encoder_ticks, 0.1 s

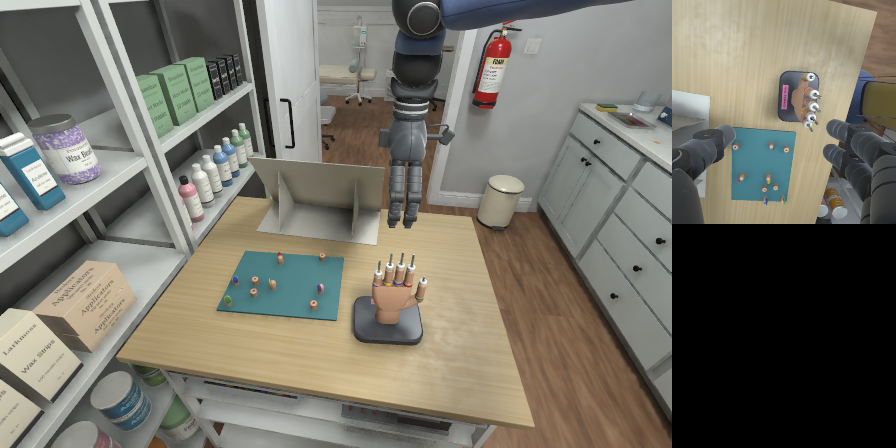R joints 130 33 -118 113 -73 31 -9, 678 -151 1204, -6 1 -100, -99 9 6, 100, tips 0 -66 177, 15 57 178, -15 57 178. Torso joints 740. Camera 142 -8 1569, 79 -2 -61, -3 -100 0
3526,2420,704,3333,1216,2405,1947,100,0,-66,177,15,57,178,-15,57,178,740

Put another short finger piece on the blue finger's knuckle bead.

3500,2360,700,3263,1233,2406,1941,83,0,-58,177,15,45,178,-15,45,178,740
